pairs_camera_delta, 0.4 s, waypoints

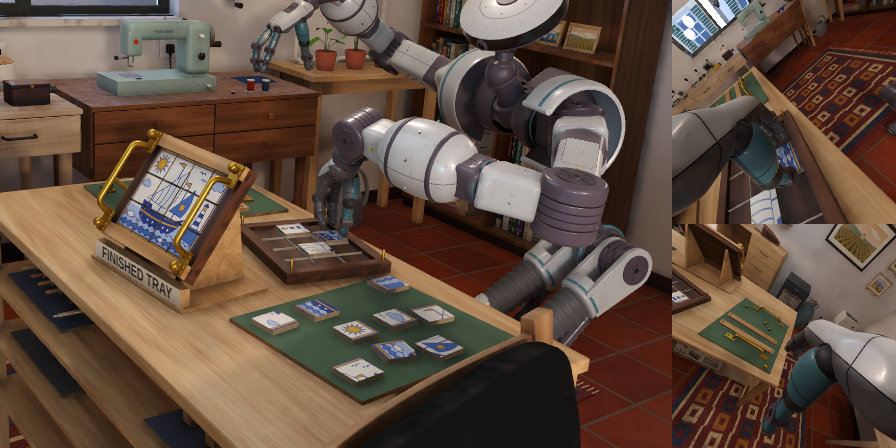R -132 -413 2400, -8 94 33, -83 12 -54, 119, tips 21 -14 152, 30 130 154, 6 130 155. L 1 -2 1982, -7 95 29, 43 29 -86, 52, tips 21 -22 153, 30 -94 155, 6 -94 154. Base. Camera 693, 8 -94 -32

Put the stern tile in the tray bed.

R: thumb thumb_x=+0 thumb_y=+0 thumb_z=+0 index index_x=+0 index_y=+0 index_z=+0 | L: position x=+2 y=-20 z=-10 rotation rx=+0.0 ry=-0.5 rz=-0.1 grip=+15 thumb thumb_x=+0 thumb_y=+7 thumb_z=+0 index index_x=+0 index_y=-7 index_z=+0 middle middle_x=+0 middle_y=-8 middle_z=+0 | base forward=+0 left=+0 turn_left=+0.0
